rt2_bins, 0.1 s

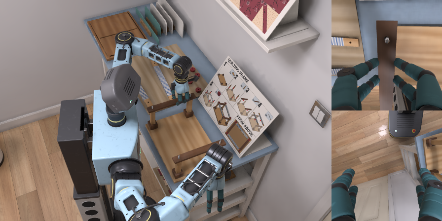R 360 -250 1138, 0 0 -100, 0 100 0, 112, tips 19 -66 131, 19 66 131, -19 66 131, -19 -66 131. L 337 326 985, -2 0 -100, 30 -95 0, 23, tips 19 19 130, 19 -20 131, -19 -20 131, -19 19 131. Base. Camera 123 -807 2259, 8 64 -76, 99 -11 1

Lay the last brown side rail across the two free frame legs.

0 128 128 128 128 128 128 0 128 128 128 128 128 128 128 128 128 128 128 128 128 128 128 128 128 128 237 128 128 128 128 128 128 128 128 128 128 128 128 128 128 128
